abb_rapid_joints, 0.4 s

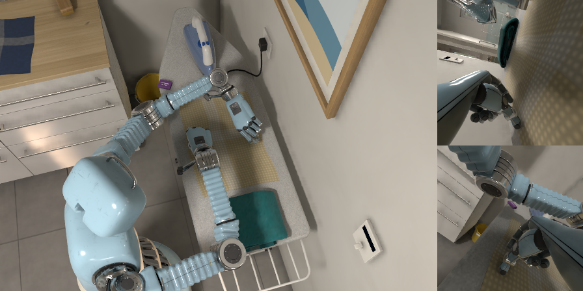R joints 80 10 -60 93 67 -56 3, 382 307 898, 0 0 -100, 1 100 0, 19, tips 17 59 128, 16 119 127, 7 70 82, -9 63 72, -20 61 63. L joints 41 55 1 70 102 -84 -105, 610 306 899, 57 -3 -82, 1 100 -2, 19, tips 17 -59 127, 16 -119 127, 6 -70 81, -9 -63 71, -20 -61 62. Torso joints 310. Camera 289 -427 2337, 11 44 -89, 97 -26 -1
T_ROB_R: MoveAbsJ [80.4,9.7,-60.4,92.6,67.5,-56.5,3.1], vmax, fine, tool0;
T_ROB_R: g_MoveTo 19.4;
T_ROB_R: Set_thumb [16.7,58.6,127.5];
T_ROB_R: Set_index [16.5,119.1,127.2];
T_ROB_R: Set_middle [6.6,70.0,81.8];
T_ROB_R: Set_ring [-9.1,63.0,71.8];
T_ROB_R: Set_little [-20.5,60.9,62.8];
T_ROB_L: MoveAbsJ [40.8,54.9,0.8,70.3,102.4,-83.5,-105.3], vmax, fine, tool0;
T_ROB_L: g_MoveTo 19.2;
T_ROB_L: Set_thumb [17.0,-58.8,127.4];
T_ROB_L: Set_index [16.4,-119.1,127.2];
T_ROB_L: Set_middle [6.4,-69.8,81.4];
T_ROB_L: Set_ring [-9.0,-63.2,71.3];
T_ROB_L: Set_little [-20.3,-61.0,62.2];
Set_torso [310.0];

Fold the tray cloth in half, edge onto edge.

T_ROB_R: MoveAbsJ [80.2,9.8,-60.4,92.7,67.5,-56.4,3.0], vmax, fine, tool0;
T_ROB_R: g_MoveTo 18.3;
T_ROB_R: Set_thumb [15.9,59.3,126.9];
T_ROB_R: Set_index [16.5,119.3,127.2];
T_ROB_R: Set_middle [6.7,69.4,82.0];
T_ROB_R: Set_ring [-9.3,63.0,72.0];
T_ROB_R: Set_little [-20.5,61.1,62.7];
T_ROB_L: MoveAbsJ [40.4,54.7,0.8,70.3,102.2,-83.3,-105.6], vmax, fine, tool0;
T_ROB_L: g_MoveTo 18.9;
T_ROB_L: Set_thumb [16.6,-58.9,126.9];
T_ROB_L: Set_index [16.4,-119.4,127.3];
T_ROB_L: Set_middle [6.5,-69.3,81.4];
T_ROB_L: Set_ring [-9.2,-63.4,71.1];
T_ROB_L: Set_little [-20.2,-60.9,62.4];
